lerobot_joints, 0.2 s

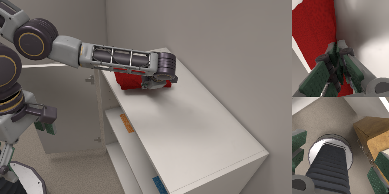R joints 70 21 -77 98 -108 98 -106, 507 23 1040, 0 0 -100, 0 -100 0, 112. L joints 46 9 22 38 -44 -95 16, 606 560 849, -36 46 -81, 48 -66 -58, 2. Torso joints 456. Camera 813 -171 1480, -20 71 -68, 94 34 7
{"right_j1.pos": 70.5, "right_j2.pos": 20.6, "right_j3.pos": -76.6, "right_j4.pos": 98.3, "right_j5.pos": -107.6, "right_j6.pos": 98.5, "right_j7.pos": -105.8, "right_grip.pos": 100, "left_j1.pos": 46.4, "left_j2.pos": 8.6, "left_j3.pos": 22.1, "left_j4.pos": 37.9, "left_j5.pos": -44.1, "left_j6.pos": -94.8, "left_j7.pos": 16.4, "left_grip.pos": 2, "t1.pos": 456.2}

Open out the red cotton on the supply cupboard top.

{"right_j1.pos": 70.5, "right_j2.pos": 20.6, "right_j3.pos": -76.6, "right_j4.pos": 98.3, "right_j5.pos": -107.5, "right_j6.pos": 98.5, "right_j7.pos": -105.8, "right_grip.pos": 100, "left_j1.pos": 48.6, "left_j2.pos": 9.0, "left_j3.pos": 21.0, "left_j4.pos": 31.5, "left_j5.pos": -45.1, "left_j6.pos": -92.5, "left_j7.pos": 19.6, "left_grip.pos": 1, "t1.pos": 456.2}
